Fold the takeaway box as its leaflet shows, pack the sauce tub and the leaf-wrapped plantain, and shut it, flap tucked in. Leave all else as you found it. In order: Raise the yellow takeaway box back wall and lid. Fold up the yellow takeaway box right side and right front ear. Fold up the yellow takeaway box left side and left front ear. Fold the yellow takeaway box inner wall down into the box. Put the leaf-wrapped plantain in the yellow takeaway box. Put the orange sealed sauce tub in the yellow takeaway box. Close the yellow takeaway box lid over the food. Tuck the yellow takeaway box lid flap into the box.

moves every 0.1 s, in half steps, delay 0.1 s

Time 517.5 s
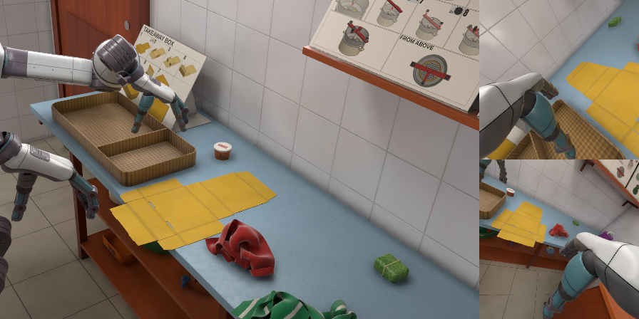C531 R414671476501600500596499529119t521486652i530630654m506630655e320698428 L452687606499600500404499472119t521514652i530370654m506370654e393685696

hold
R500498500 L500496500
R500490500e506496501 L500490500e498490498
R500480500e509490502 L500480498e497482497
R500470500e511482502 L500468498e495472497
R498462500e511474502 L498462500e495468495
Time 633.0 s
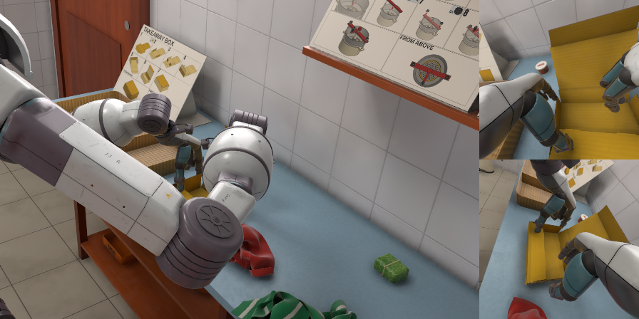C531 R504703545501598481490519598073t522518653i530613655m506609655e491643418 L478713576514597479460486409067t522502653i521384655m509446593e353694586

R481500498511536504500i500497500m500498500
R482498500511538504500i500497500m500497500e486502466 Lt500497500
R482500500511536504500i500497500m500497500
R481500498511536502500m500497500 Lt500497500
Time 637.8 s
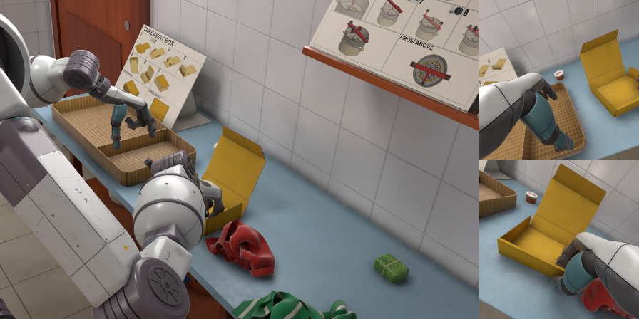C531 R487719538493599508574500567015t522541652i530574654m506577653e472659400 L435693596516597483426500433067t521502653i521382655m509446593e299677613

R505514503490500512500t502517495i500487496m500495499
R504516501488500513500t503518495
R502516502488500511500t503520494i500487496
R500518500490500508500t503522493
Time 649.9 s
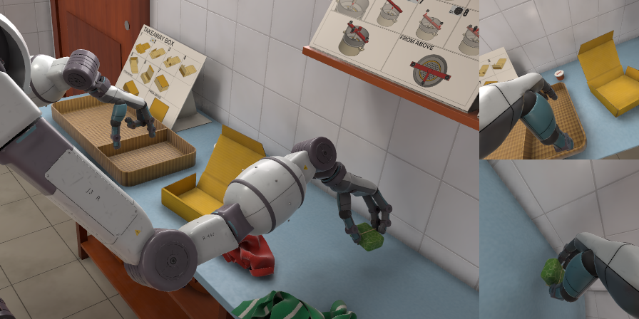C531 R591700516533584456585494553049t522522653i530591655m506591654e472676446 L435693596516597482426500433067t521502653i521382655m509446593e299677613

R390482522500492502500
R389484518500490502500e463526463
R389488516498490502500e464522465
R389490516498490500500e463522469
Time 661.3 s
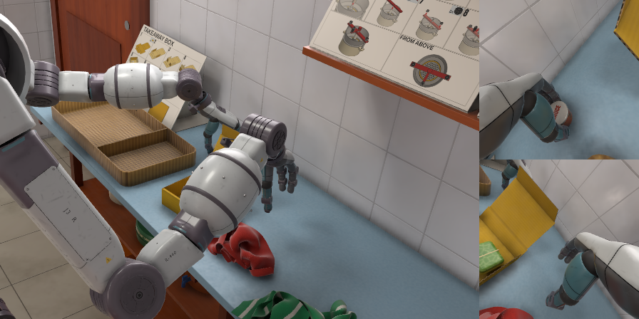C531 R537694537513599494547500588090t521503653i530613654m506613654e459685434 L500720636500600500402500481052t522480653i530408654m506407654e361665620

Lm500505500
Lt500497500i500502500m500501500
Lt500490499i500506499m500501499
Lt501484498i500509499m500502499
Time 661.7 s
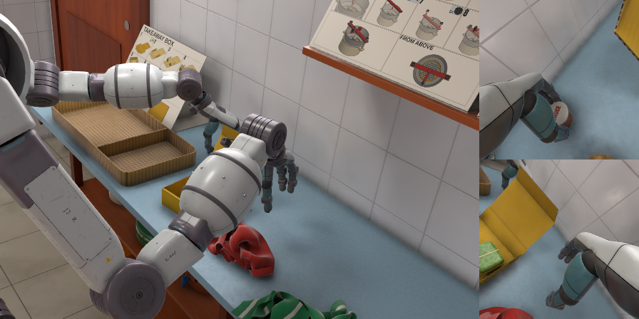C531 R537694537513599494547500588090t521503653i530613654m506613654e459685434 L500720636500600500402500481051t522481653i530408654m506411655e361665620

L500498500t501484498i500509499m500504499
L500484500i500510499m500505499
L500464498m500506499
L494436489
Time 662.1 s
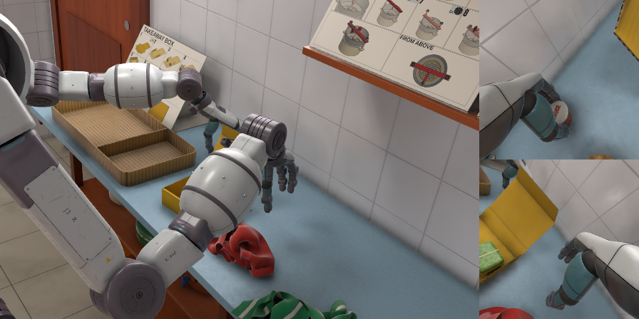C531 R537694537513599494547500588090t521503653i530613654m506613654e459685434 L500719636500600500402500481047t522477653i530409655m506410655e361665620

L487418478500498500500
L473414461
L461420445500496500500
L448436429
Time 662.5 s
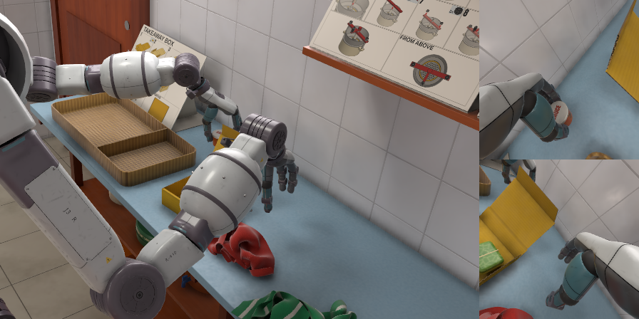C531 R538694537513599494547500588090t521503653i530613654m506613654e459685434 L498704632501600500402501480047t522478653i530409655m506411655e359663623

L443448424500496502500e457506509
L437460419498496502500e459508507
L437462417498496502500
L438466413498496502500
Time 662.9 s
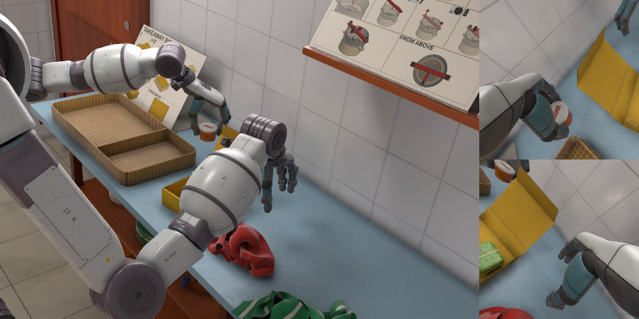C531 R537694537513599494547499588090t521503653i530613654m506613654e459685434 L485692615501600501403501477047t522478653i530409655m506411655e348665625

L442468410498496502500
L447472407498496502500
L458480403498494502500
L484496399498492502500
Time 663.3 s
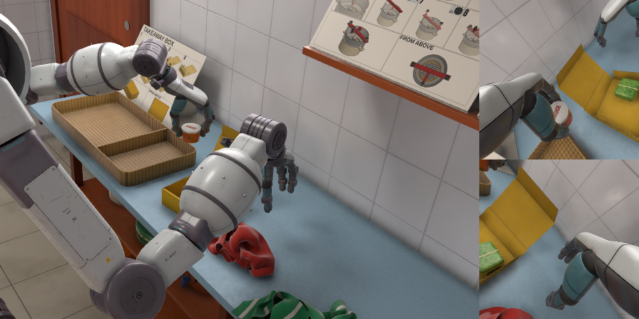C531 R537694537513599494547500588090t521503653i530613654m506613654e459685434 L475686600501600500403501474047t522478653i530409655m506411655e344668623

L511516399498490502500
L531540407500490502500e553532450
L537558418500490502500e546532447
L534570431500490502500e534534448
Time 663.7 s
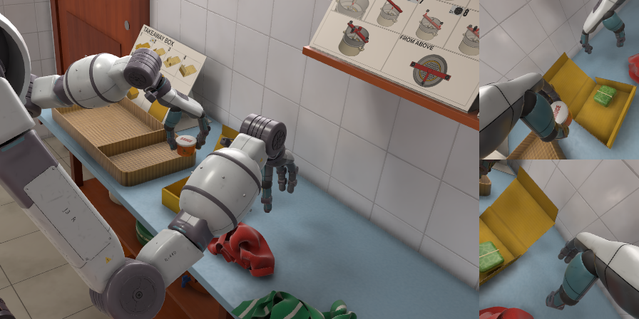C531 R537694537513599494547500588090t521503653i530613654m506613654e459685434 L475688580501600500405501468047t522478653i530409655m506411655e351674615

L527572443500492500500
L517558464
L508538482
L503518493
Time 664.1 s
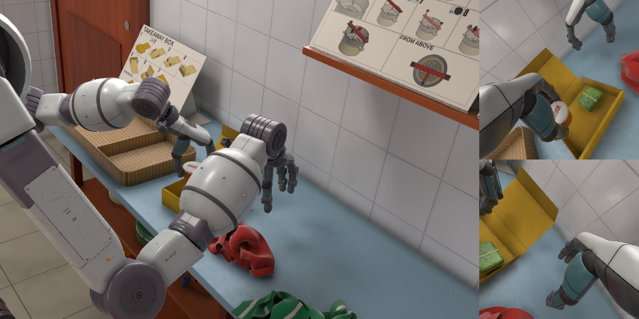C531 R537694537513599494547500588090t521503653i530613654m506613654e459685434 L481702568500600500407500463047t522478653i530409655m506411655e356681605

hold
hold
L500500500
hold
L500510500
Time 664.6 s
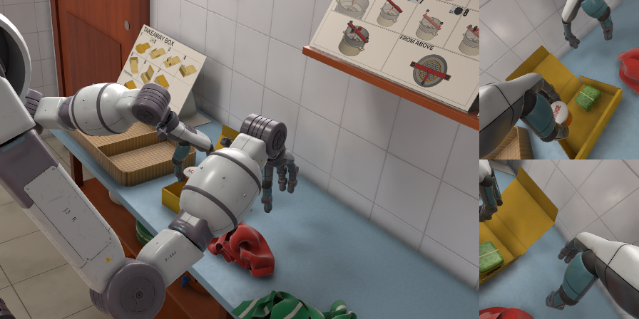C531 R537694537513599494547500588090t521503653i530613654m506613654e459685434 L482704568500600500407500463047t522478653i530409655m506411655e356681604

L500526500
L502544500
L502554500
L502554500e486510493
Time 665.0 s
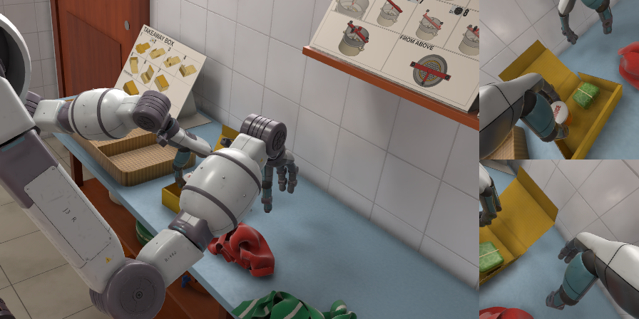C531 R537694537513599494547500588090t521503653i530613654m506613654e459685434 L482710568500600500407500463047t522478653i530409655m506411655e354683603

L500546500
L500530502
L500520500
L500512500
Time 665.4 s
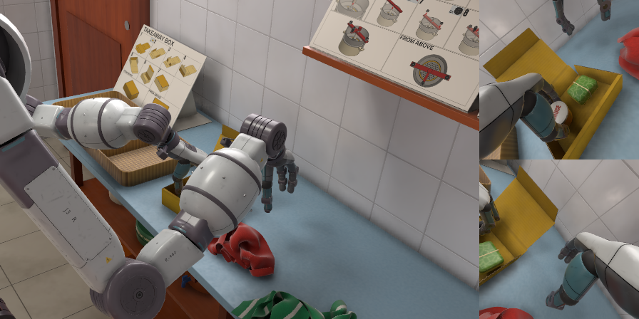C531 R537694537513599494547500588090t521503653i530613654m506613654e459685434 L482718568500600500407500463047t522478653i530409655m506411655e352684602

hold
hold
hold
hold
L500504500t501489499i499508499m501503499
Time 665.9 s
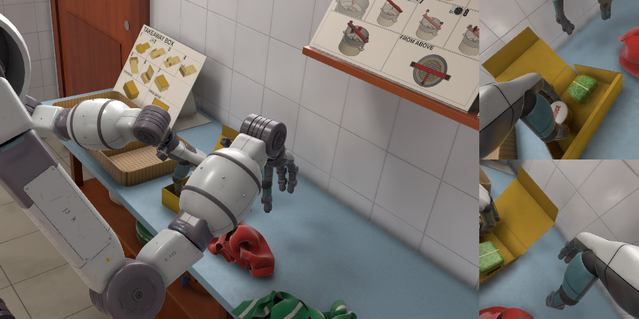C531 R537694537513599494547500588090t521503653i530613654m506613654e459685434 L482719568501600500407501463047t522478653i530410655m506411655e351685602

Lt500496500i500503500m500501500
L500502502t500501500i500499500m500499500
L500500502
Li500499500m500499500
L502494502t500501500i500499500m500499500
L503482503t500503500i500497500m500497500
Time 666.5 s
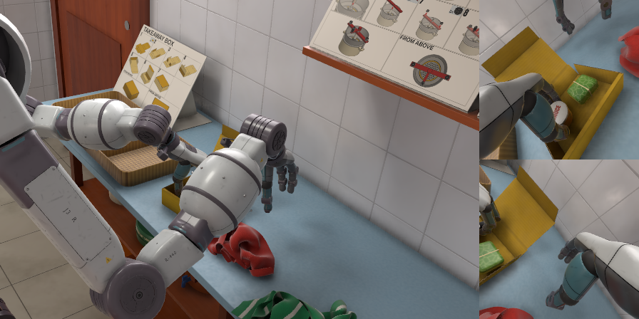C531 R537694537513599494547500588090t521503653i530613654m506613654e459685434 L482719568500600500407500463051t521480654i530408655m506410655e352685602

L505464505t500506500i500492500m500492500
L506440507t500509500i500490500m500489500
L508420507500498500500t500512499i500490499m500488499e528478516
L510406500502490498500t500510499i500490499m500489499e541478510
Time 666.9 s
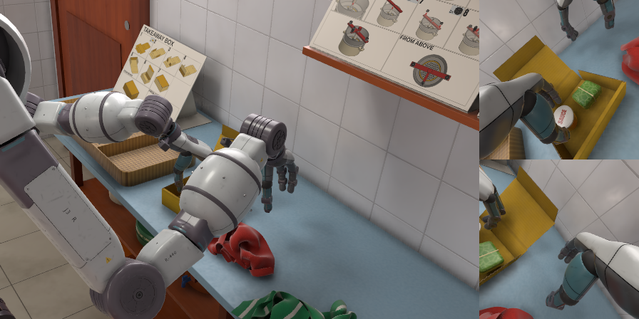C531 R537694537513599494547500588090t521503653i530613654m506613654e459685434 L483710569501600500407501463067t521487654i530399655m506400655e354683603

L514406491503482497500t500509500i500490500m500489500e550484495
L516414480505474495500t500509500i500490500m500489500e557492479
L517424476507468492500t500508500i500491500m500490500
L519432473506464490500t500504500
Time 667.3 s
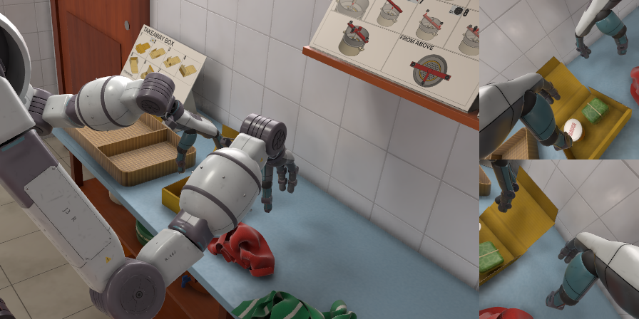C531 R537694537513599494547500588090t521503653i530613654m506613654e459685434 L486690567505600503415506448095t521501653i530385655m505385654e366680601

L521434475506464490500
L526430480508466492500
L534428488509470494500e579472468
L544436513505480497500e569464489
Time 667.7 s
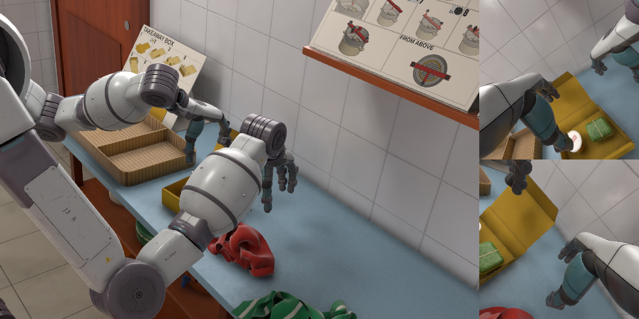C531 R537694537513599494547500588090t521503653i530613654m506613654e459685434 L492676563510599509430513430100t521502653i530382655m505382654e380678593

L552450540502492500500e551460507
L556468561498498502500e536464517
L558480567497500503500e528466516
R500500500 L555504564495500503500e519476512
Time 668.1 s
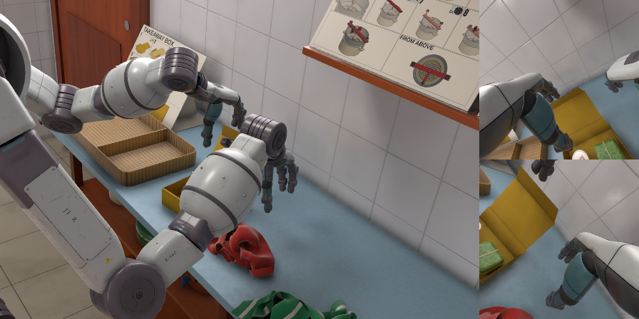C531 R537694537513599494547500588090t521503653i530613654m506613654e459685434 L501668572508599509433512427100t521502653i530382655m505382654e387672594

L551524556495500505500
L540544541493502506500
R500502500 L526558527489500506500
R500504500500496502500 L511568512490500508500
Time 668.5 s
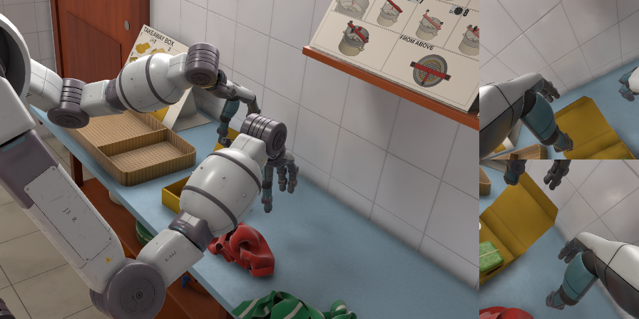C531 R538694537513599494547500588090t521503653i530613654m506613654e459685434 L510674581503600504432506427100t521502653i530382654m505382654e391668596

R500506500501492504500 L501570504492500508500
R502508498503490503500 L498570498491500506500e484518491
R501512496505488505500 L495564495493500506500
R501516496506484507500 L484544485
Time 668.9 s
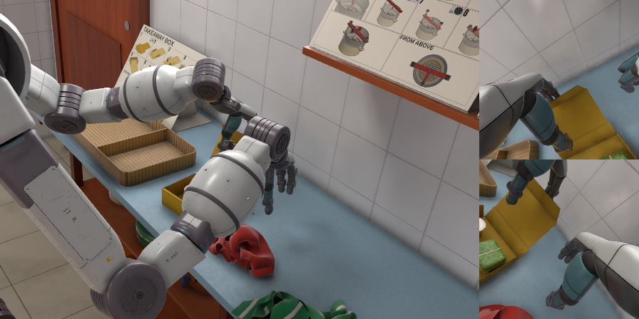C531 R538695537511599495542499591090t521503653i530613654m506613654e460685434 L511688582497600497432496427100t521502653i530382654m505382654e389671593

R501520496506480509500 L473520471498500500500
R499520496506478509500 L468496464
R501520496506478509500 L464484459
R501520496506478509500 L462482457
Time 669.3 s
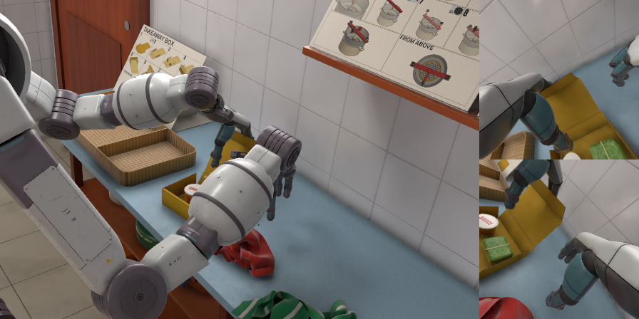C531 R537699537506600500529498596090t521503653i530613654m506613654e461683432 L505691576497600496432495427100t521502653i530382654m505382654e385675591

R501520496506478509500 L460482458e489510496
R502520498506480509500 L460486458e489510496
R502520498506480509500 L460490456e490512494
R502520498504480507500 L460496456
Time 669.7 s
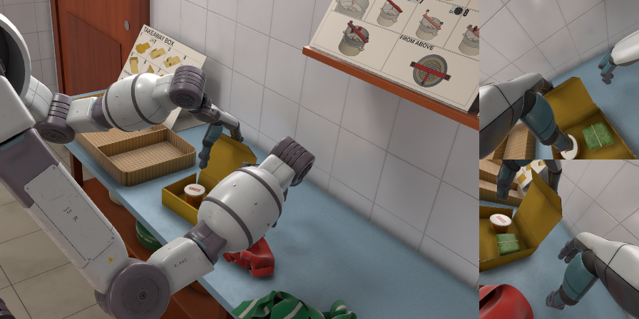C531 R537704536499600505513495599090t521503653i530613654m506613654e463682431 L496687566498600496432496427100t521502653i530382654m505382654e382678590

R501518496504480507500 L460500458499502504500
R502516498504482507500 L462508459495502507500
R502518498506482507500 L465514463493500508500
R500518500506482509500 L468520464492500508500
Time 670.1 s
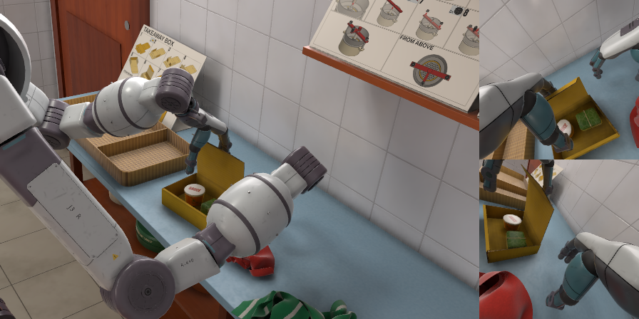C531 R537707536494600507501493600090t521503653i530613654m506613654e464681432 L489688559495600495432493427100t521502653i530382654m505382654e380681587

R498520500506482509500 L468522466490500510500e490504500
R486520513503488505500 L473526471492500510500e494492520
R475520528 L481524480493500508500e497484531
R466520534 L484528483497500503500i499501500e493486534
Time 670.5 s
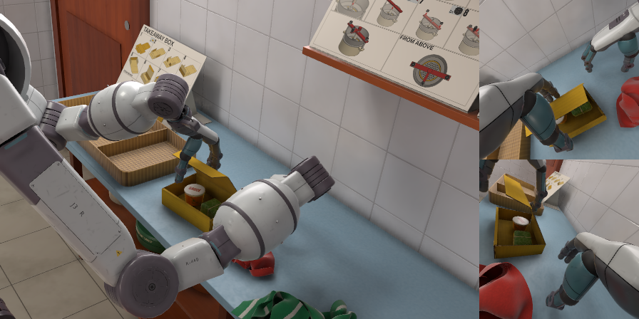C531 R536710537489599510491489599090t521503653i530613654m506613654e466680435 L483692552490599490433486428100t521502653i530382654m505381654e378682587

R470514531 L484524485502500498500e490484537
R476508524 L487520486505500495500m501501500e489484533
R485506514 L490516490505500495500e491488524
R493504506 L495510495503500497500m501501501e495494513
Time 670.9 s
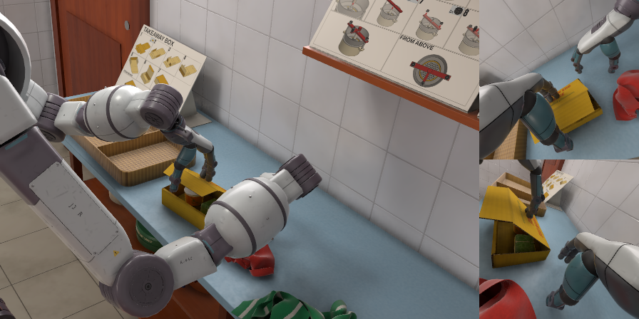C531 R530713543489599510491489599090t521503653i530613654m506613654e463683438 L480697549492599492432489427100t521502653i529382654m506381654e376678595

Li500500501m500501501
hold
R500498500 Li501500500
hold
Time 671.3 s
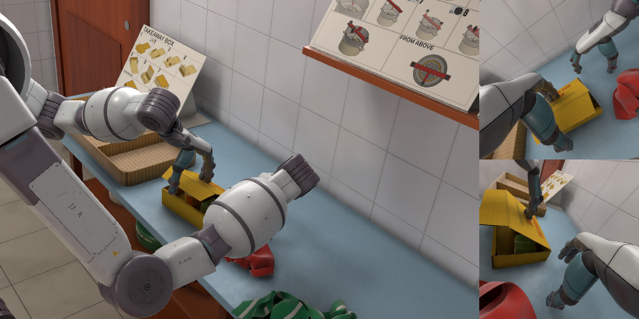C531 R530713543489599510492489599090t521503653i530613654m506613654e463683438 L480698549493599493432490427100t521502653i530382655m506382655e375678596

hold
R484502510 L500502502t500498500m499501500
R465504518 L503502505500500498500t500494500i500504500m500504499
R445506528 L504504507502500498500t500491500i500508500m500508499
R440502534 L502504510505500495500t500490500i500510500m500510500
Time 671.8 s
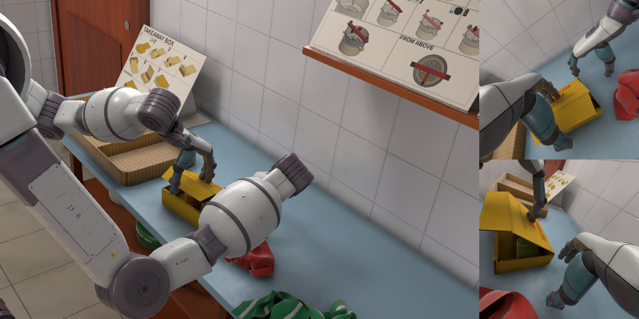C531 R525714546489599510492489599090t521503653i530613654m506613654e461684438 L481698550493600493432490427094t521498653i530385655m506384654e375678596

R447502530 L502506508508500492500t500489500i500511500m500512500
R462502523e482516510 L501510506512500489500t500499500i500511500m500512500
R477500515 L500514502517500484500t500501500i500506500m500507500
R484502512 L500516500520500481500t500493500i500501500m499500500
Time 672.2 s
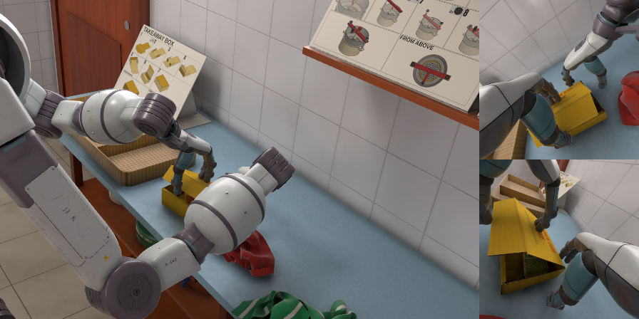C531 R515714551489599510492489599090t521503653i530613654m506613654e457688439 L482699551500600500432500427079t522494653i530396655m506393655e374678597

R493498506 L500512500519500484500m500497500
L502510502514500487500t500489500i500501500m500499500e492498508
L502510502512500487500t500492500i500504500m500503500e492496508
R500502500 L503508503512500489500t500493500i500506500m500505500
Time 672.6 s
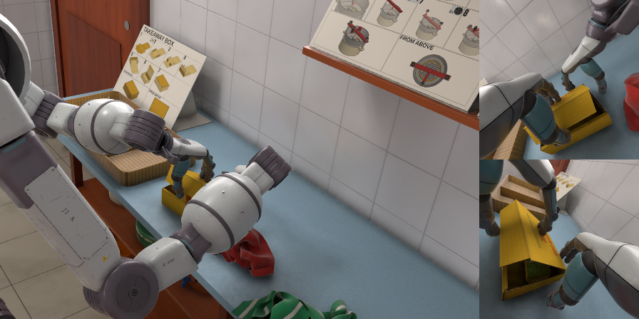C531 R514714552489599510492489599090t521503653i530613654m506613654e455689439 L482701552511599512433516428072t522487653i530397655m506393655e371679598

L500508502512500489500t500493500i500507500m500505500
L500508502510500490500t500492500i500507500m500504500
L500510502510500490500t500491499i500508499m500504499
L500510502508500492500t500490499i500509499m500505499
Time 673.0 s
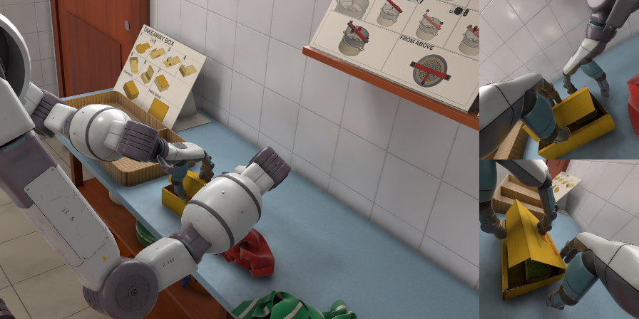C531 R514715552489599510492489599090t521503653i530613654m506613654e455688439 L483702553520596521435529430060t522481653i530402654m506400654e369679599

L500512500509500494500t500490499i500509499m500505499
L500512500507500494500t500490499i499510499m500505500
L500512498505500495500m500504500
L500508500503500495500t500498500i500505500
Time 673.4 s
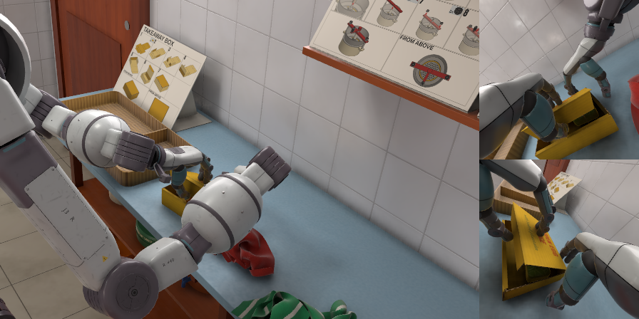C531 R514715552489599510492489599090t521503653i530613654m506613654e455688439 L483704553524594526436535432047t522474653i530408654m506405654e369679599

Li500503500m500502500
L498502500502500500500t500499500i500503500m500502500
Lt500498500i500503500
Li500504500m500502500
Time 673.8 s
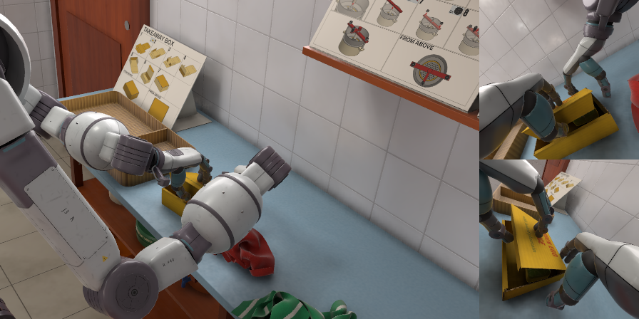C531 R514714552489599510492489599090t521503653i530613654m506613654e455688439 L483705553526593527437537432045t522474653i530410654m506408654e368680599

L500500500i500503500
L500500500498500502500t499500500i500502500m500500501
L500500502497500503500i500501500
L503502503495500505500t499500500
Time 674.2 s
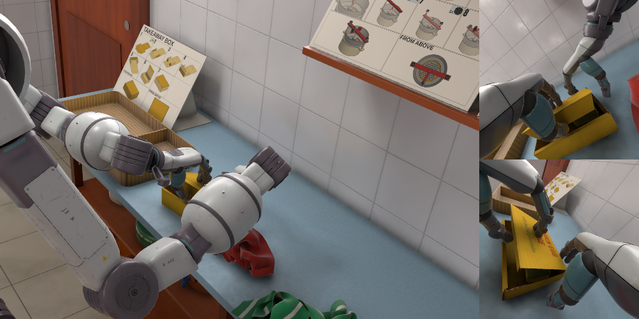C531 R514714552489599510492489599090t521503653i530613654m506613654e455688439 L483704553525593527436537432045t521475653i530410655m506408654e368680599

L503504503493500506500i500501500
L501504504492500508500t500499500e505496505
L500506502490500510500t500499500
L500504500486500513500
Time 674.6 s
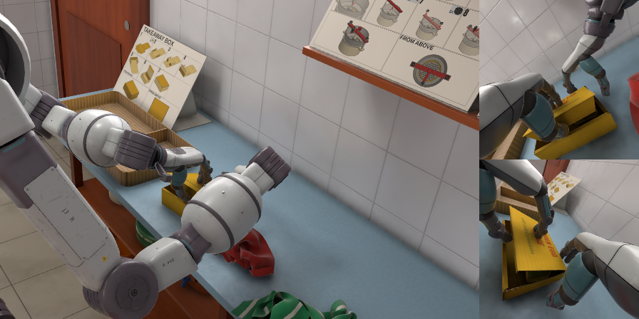C531 R514715552489599510492489599090t521503653i530613654m506613654e455689439 L483705553521595522435531430047t521476653i530411655m506408655e368680599

L500506498483500516500t500499500i500499500
L497508495480500519500
L498510490475500524500m500501500
L498508490473500524500i500501500e512500489
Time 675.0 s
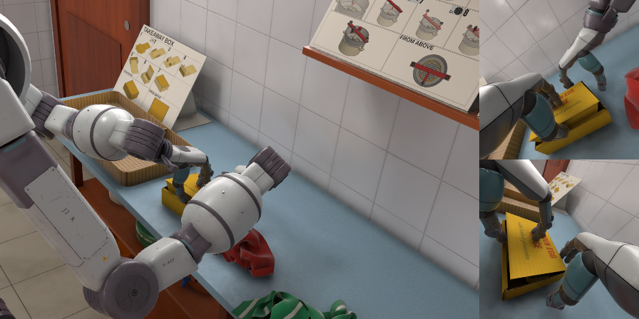C531 R514714552489599510492489599090t521503653i530613654m506613654e455689439 L482706552510599511432514428050t521478654i530409655m506406655e369680598

L501506496476500522500
L502504502480500519500t500501500i500497500m500501500
L502510502483500516500t500503500i500495500m500499500
L502510502486500513500
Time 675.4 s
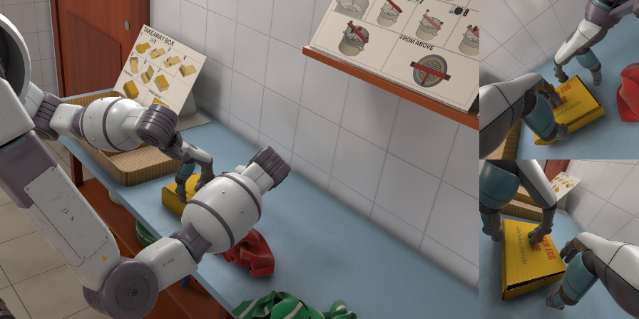C531 R514715552489599510492489599090t521503653i530613654m506613654e455688439 L482707551495600495432493427049t521476653i530408654m506406655e372680597

L502512500490500510500i500496500m500499500
L502510500493500508500i500496500
Li500498500
hold
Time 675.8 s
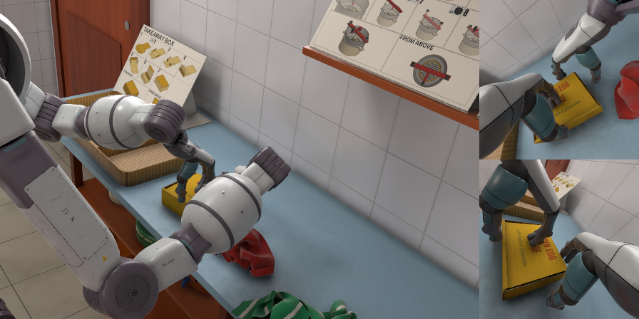C531 R514715552489599510492489599090t521503653i530613654m506613654e455689439 L482708551490599489433485428053t521479653i530405654m506405655e373680595

Li500499501
hold
R502500502 Lt501502500i500497501m500498500
R506500501 L500494500t501505500i501493500m500495500
R512496499 L498484500t500509500i501488500m500492500
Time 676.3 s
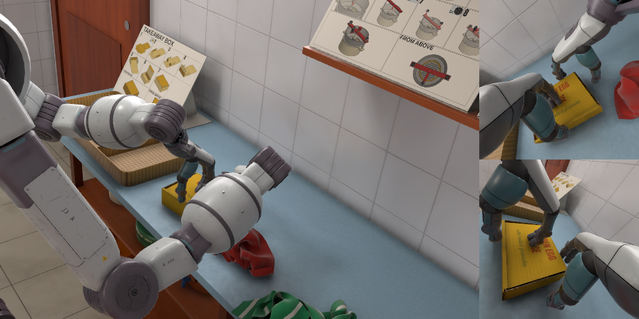C531 R514714552489599510492489599090t521503653i530613654m506613654e455688439 L482708551490599489433485428055t521480653i529404655m506404655e373680595

R521486495 L496464501500500498500t500511500i501486500m500490500
R530470489 L488448501501500496500t500512500i500490500m500489500
R537442480 L466438501504500489500t500511500i500492500m500489500e485492524
R536418470 L444438504505500485500t500511500i499493500m500489500e463496535
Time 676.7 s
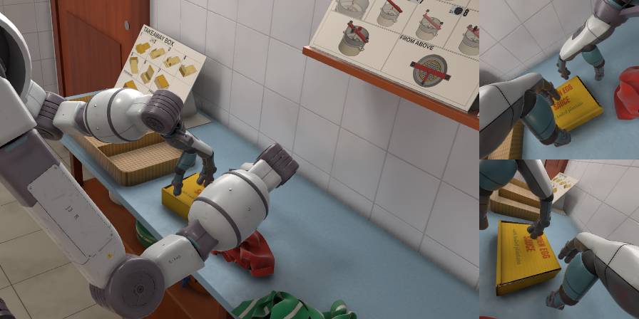C531 R520708550489599510492489599090t521503653i530613654m506613654e460686440 L479698551493599490432488428085t521494653i530388655m506390655e373679598

R530406459498504498500 L422440509504500483500t500511500i500491500m500489500e443502539
R520410451495510497500 L414446510502498483500t500511500i500490500m500489500e434506535
R506430452492520493500 L416460510499498488500t500508500i500492500m500492500e435506530
R495446458492530490500 L429470511500500492500
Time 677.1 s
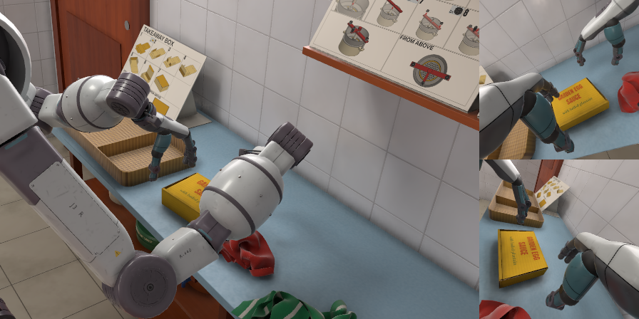C531 R524692542491599509496491600090t521503653i530613654m506613654e465681436 L466688553505600492432497427109t521507654i530376655m506378655e364679603

R490462463491536488500 L439482511499500496500
R487468468491536488500 L445486512499500496500
R487474468489534488500 L447490511
R485476470489532488500 L451490511500500498500
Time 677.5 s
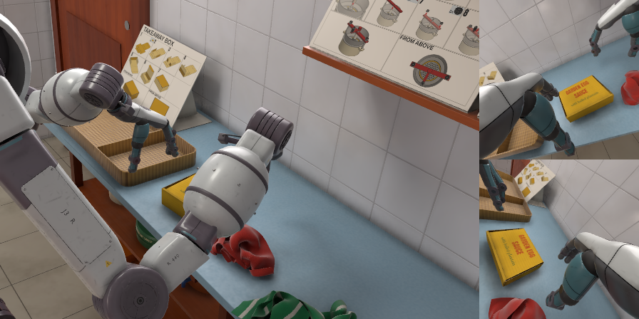C531 R523684535501600503520496598090t521503653i530613654m506613654e462681427 L453684555509599491432500427114t521509653i530374655m506375655e352680608

R487482478492526492500 L463494508
R491490486495518495500e489508494 L475496506500500498500
R496496493497510497500
hold
